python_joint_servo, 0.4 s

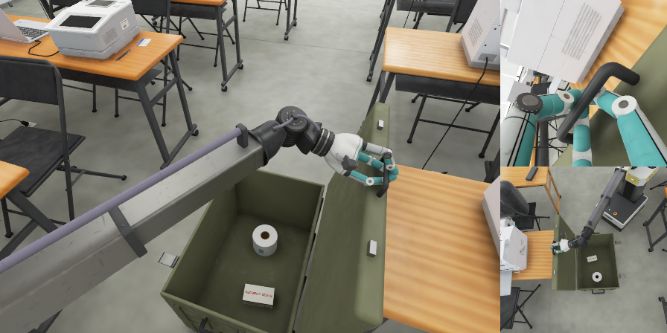R joints -15 250 253 -70 -62 -100, 1127 77 877, 67 -68 -30, -21 22 -95, 0, tips 0 -10 143, 5 0 145, -4 0 145. Torso joints 472. Camera 690 -159 1352, 27 62 -74, 90 -43 -4
arm.servo_j([-0.261, 0.250, 0.253, -1.220, -1.076, -1.741])
arm.gripper.move(0.000)
arm.move_thumb(0.000, -0.010, 0.143)
arm.move_index(0.005, 0.000, 0.145)
arm.move_middle(-0.004, 0.000, 0.145)
torso.move(0.472)

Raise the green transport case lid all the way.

arm.servo_j([-0.258, 0.251, 0.254, -1.215, -1.074, -1.744])
arm.gripper.move(0.038)
arm.move_thumb(0.000, 0.011, 0.128)
arm.move_index(-0.030, -0.017, 0.112)
arm.move_middle(0.031, -0.017, 0.110)
